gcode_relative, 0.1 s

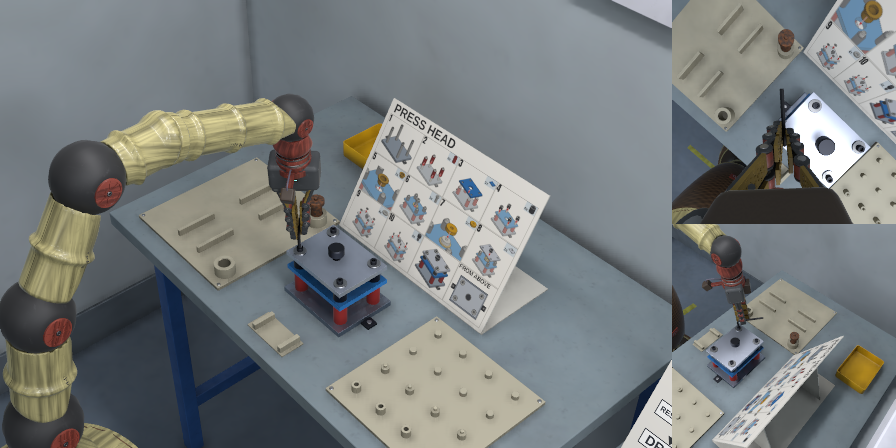R 634 -41 155, 11 7 -99, 56 -83 1, 5. Base. Camera -514 -1050 1470, 59 47 -65, 62 -79 -1

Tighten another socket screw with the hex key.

G91 G1 X1.3 Y0.6 Z-1.5 A-1.0 B1.6 C-1.2 S0.0
